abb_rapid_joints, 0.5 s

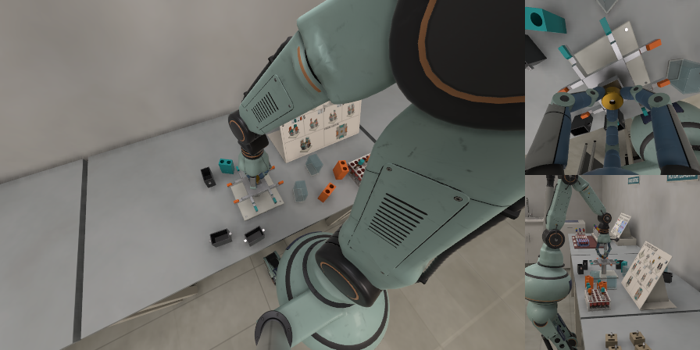R joints -15 3 133 -3 38 165, 304 85 138, -1 0 -100, -84 -54 1, 26, tips 0 -21 146, 18 11 146, -19 10 146. Torso joints 291. Base. Camera 32 182 665, 45 -21 -87, -42 -91 0
MoveAbsJ [-15.2,2.7,133.5,-2.7,37.7,164.7], vmax, fine, tool0;
g_MoveTo 25.8;
Set_thumb [0.0,-20.9,146.0];
Set_index [17.6,10.9,145.8];
Set_middle [-18.6,10.0,146.0];
Set_torso [291.0];
Set_base [0.0,0.0,0.0];

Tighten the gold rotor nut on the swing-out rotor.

MoveAbsJ [-15.1,2.6,133.6,-2.5,37.6,115.2], vmax, fine, tool0;
g_MoveTo 35.0;
Set_thumb [0.0,-25.6,146.2];
Set_index [21.9,13.3,146.1];
Set_middle [-22.3,12.2,146.4];
Set_base [-0.2,0.0,0.0];
